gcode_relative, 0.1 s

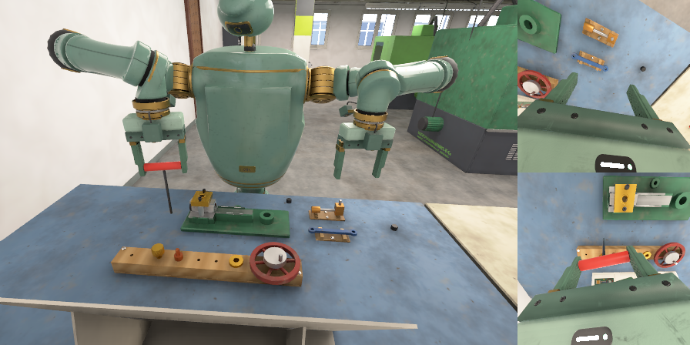R 461 -154 214, 1 2 -100, -23 97 1, 79. L 385 298 188, 0 0 -100, -17 99 0, 90. Base. Camera 953 88 473, -88 -5 -46, -7 100 2

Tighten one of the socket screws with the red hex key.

T1 G91 G1 X-14.7 Y13.5 Z5.9 A0.1 B0.0 C2.5 S70.0
